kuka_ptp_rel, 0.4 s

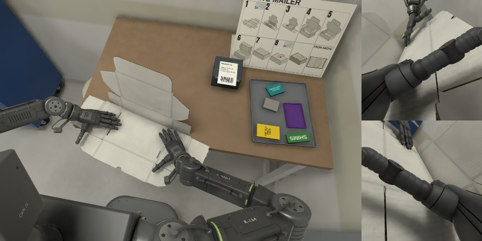R joints 50 66 -95 132 1 -39 66, 377 -140 776, 16 12 -98, 79 58 20, 81, tips 103 1 26, 23 120 81, 4 129 85, -15 122 82, -34 104 71. L joints 53 61 -82 102 112 -40 -67, 429 169 772, 2 -17 -99, -11 98 -17, 81, tips 103 -1 27, 26 -122 79, 7 -133 80, -12 -123 80, -32 -104 71. Torso joints 680. Base. Camera 124 -215 1652, 41 6 -91, 17 -98 1

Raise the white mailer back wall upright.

R: PTP_REL {A1 4.31, A2 -1.11, A3 -1.67, A4 -5.15, A5 6.32, A6 7.17, A7 -5.83}
R: SET_index({index_x -1.1, index_y -1.7, index_z 1.5})
R: SET_middle({middle_x -1.6, middle_y -1.7, middle_z 3.4})
R: SET_ring({ring_x -0.4, ring_y 1.6, ring_z -1.9})
L: PTP_REL {A1 -0.06, A2 1.43, A3 -0.52, A4 2.26, A5 -2.54, A6 2.84, A7 5.19}
L: SET_index({index_x -9.8, index_y -0.3, index_z 0.9})
L: SET_middle({middle_x -6.5, middle_y 2.5, middle_z 4.2})
L: SET_ring({ring_x -8.4, ring_y 3.1, ring_z 2.5})
